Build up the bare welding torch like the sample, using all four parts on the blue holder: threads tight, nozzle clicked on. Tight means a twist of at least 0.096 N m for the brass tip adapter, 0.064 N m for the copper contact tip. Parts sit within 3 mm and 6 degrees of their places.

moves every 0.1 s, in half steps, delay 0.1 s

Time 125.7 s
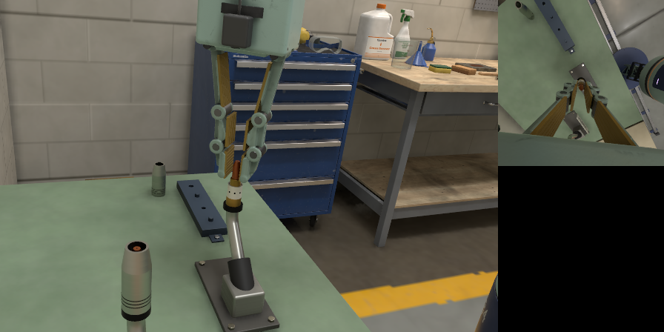C523 R501565402500600500597500477020e556377388

R500500502500484500500
hold
hold
hold
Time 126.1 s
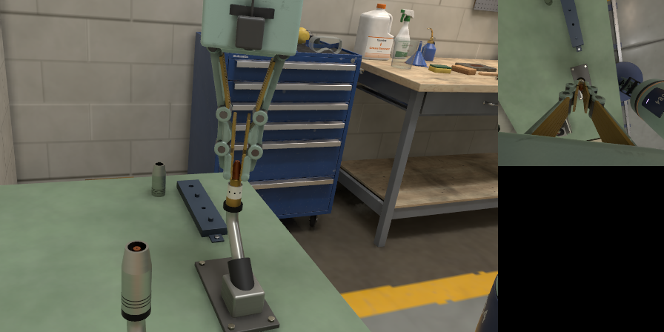C523 R501565402501600500600499498011e556377388

hold
R500500500500534502500
R500500500500568502500
R498500500500580500500
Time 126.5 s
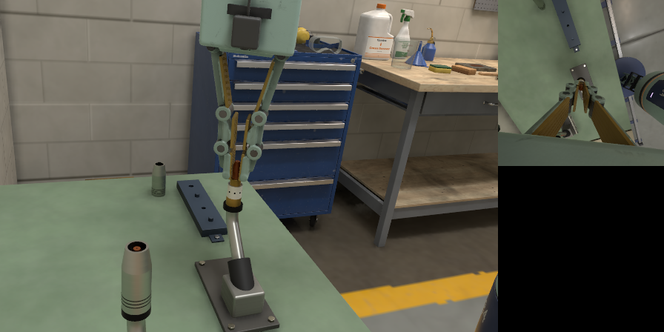C523 R501565402500600500599500488010e556376388

R498500502500578498500
R500498502500578500500
R500498500500578502500
R500498500500578500500
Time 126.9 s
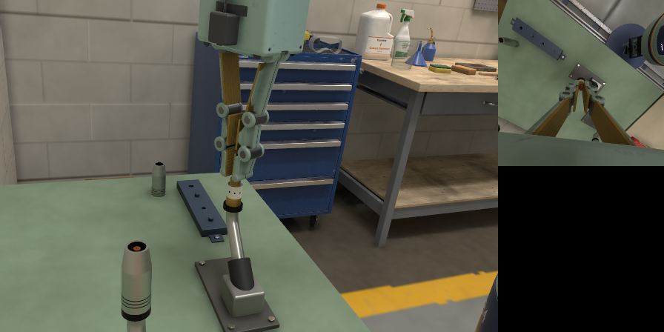C523 R501565402500600500569500427010e556376388

R498498500500578498500
R500498500500578500500
R500498500500578500500
R500498500500578500500
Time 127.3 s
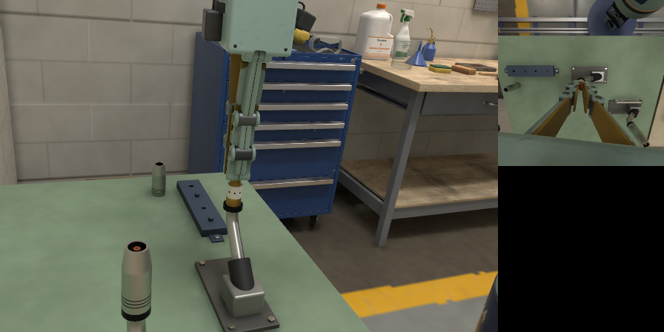C523 R501565402500600500515500401010e556376388

R500498500500578500500
R500498500500576500500
R500498500500578500500
R500498500500578500500
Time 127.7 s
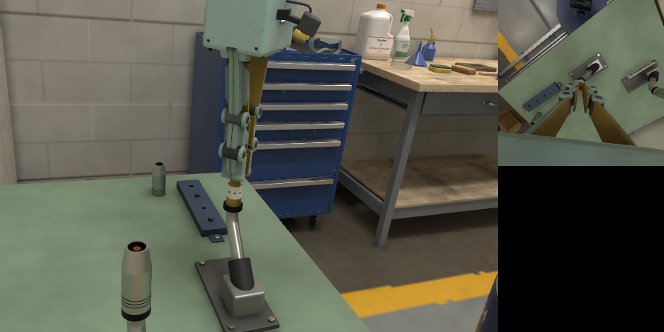C523 R501565402500600500456500410010e556376388

R500498500500578500500
R500498500500578500500
R500498500500578500500
R500498500500576500500
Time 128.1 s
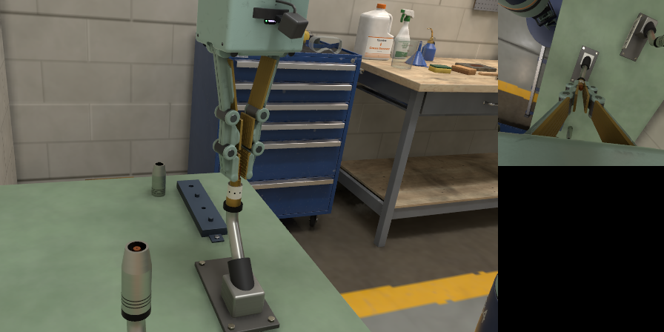C523 R501565402500600500413500451010e556376388

R500498500500578500500
R500498500500578500500
R500498500500578500500
R498498500500578500500
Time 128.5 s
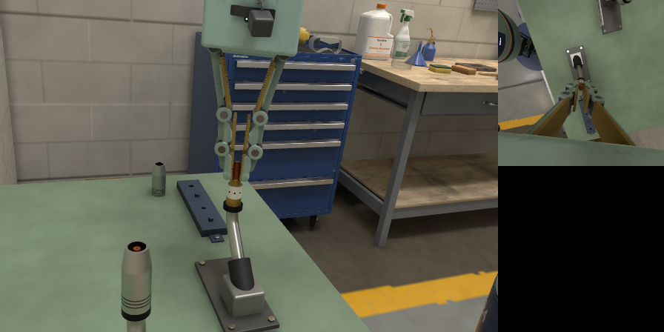C523 R501565402500600500400500502010e556376388

R498498500500580500500
R500498500500578502500
R500498500500578502500
R498498500500578500500
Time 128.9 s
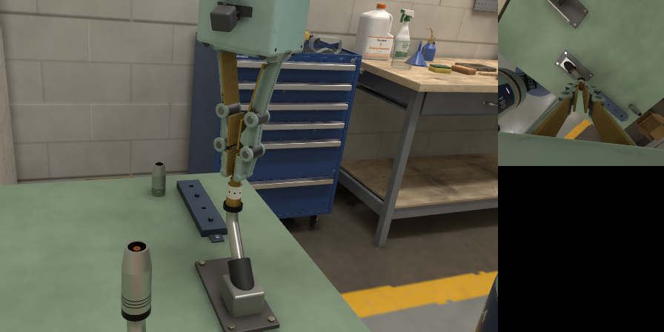C523 R501565402500600500419500558010e556376388

R498500500500578498500
R500500500500580500500
R500500500502578502500
R500500500500576500500
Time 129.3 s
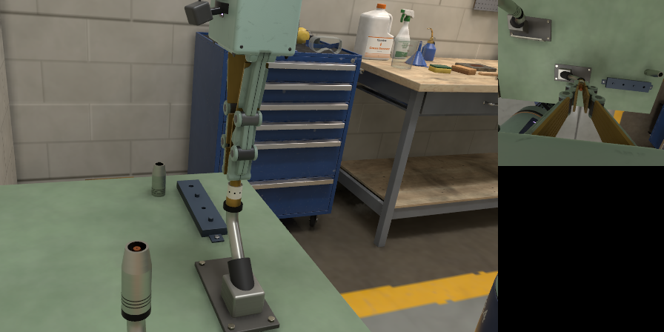C523 R501565402500600500474500597010e556376388

R500500500500552500500
R500500502500520500500
hold
hold
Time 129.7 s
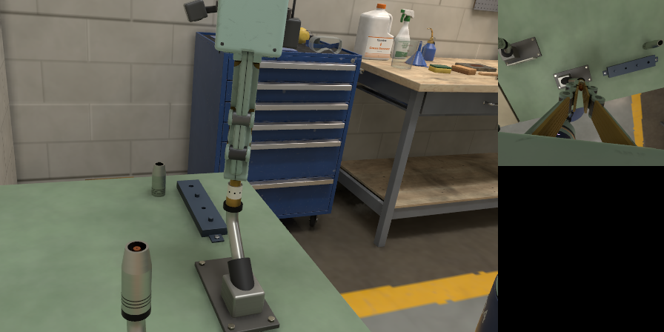C523 R501565402500600500504500600010e556376388

R500498500500500500518
hold
hold
R500500500
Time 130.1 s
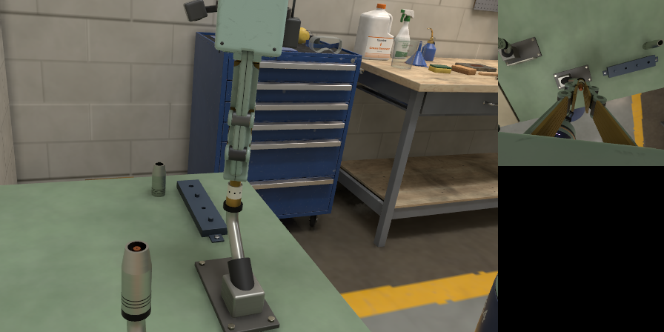C523 R501564402500600500504500600022e556376388

hold
hold
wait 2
R500474500500500500522
R497446506
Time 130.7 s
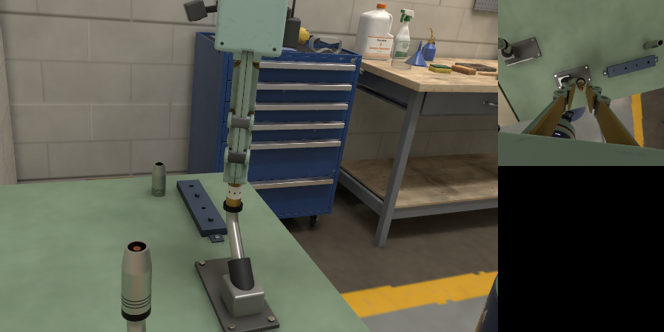C523 R501565402500600500504500600028e556376388

R486428525
R469432549
R457456573
R449486588
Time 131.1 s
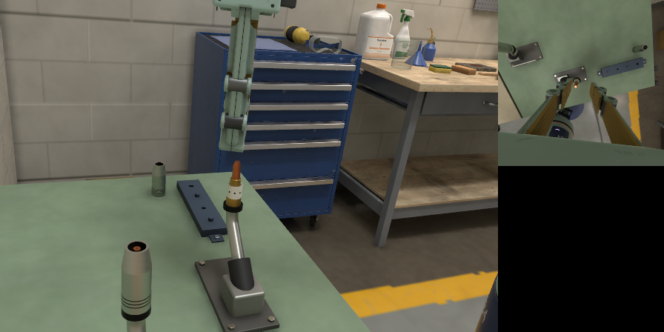C523 R498551407499600500504500600050e567372388

R443512594
R445524594
R445534592
R447542590
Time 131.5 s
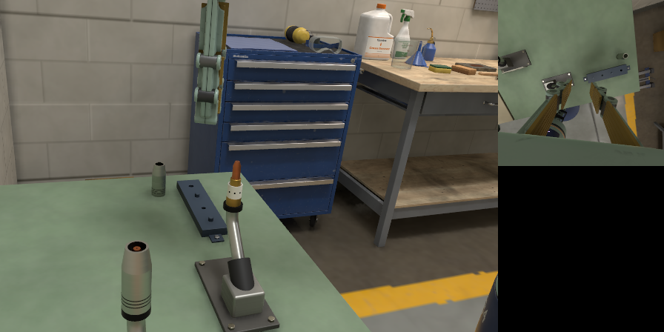C523 R488550424500600498504502600050e558377399

R449548588
R451552587
R452556583
R454560581
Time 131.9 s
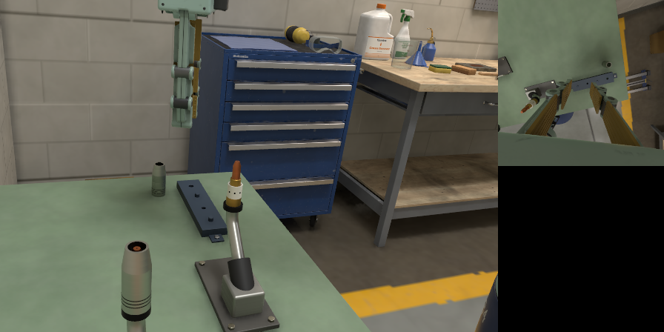C523 R476561446501600498504502600050e544388412

R454566577
R457572573
R466570560
R473566547
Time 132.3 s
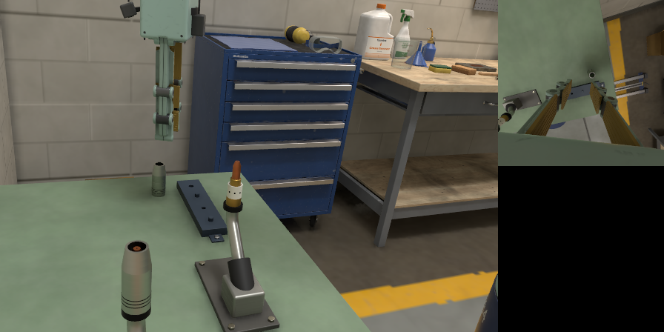C523 R466575462501600498504502600050e532401425

R483552530
R491536515
R498518504
hold
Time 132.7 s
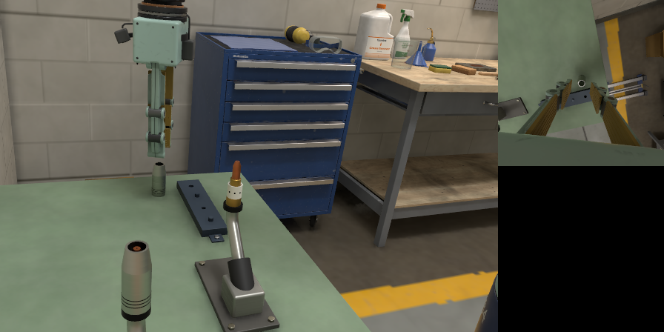C523 R462586469501600499504501600050e525410432

hold
R500500500
R500504500
R500522500
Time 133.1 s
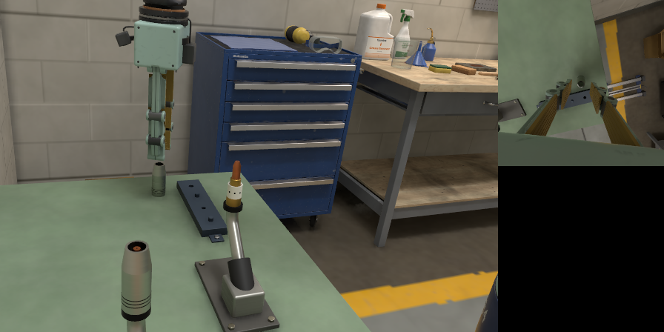C523 R462587469500600500504500600050e525409432

R500540500
R500556500
R502556500
R500550500
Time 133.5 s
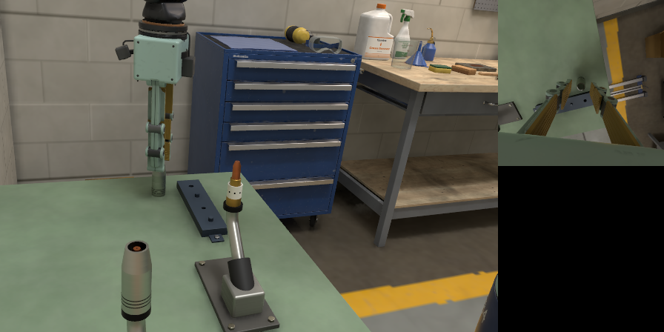C523 R462593469500600500504500600050e521414434

R500538500
R500524500
R502516500
R500508500
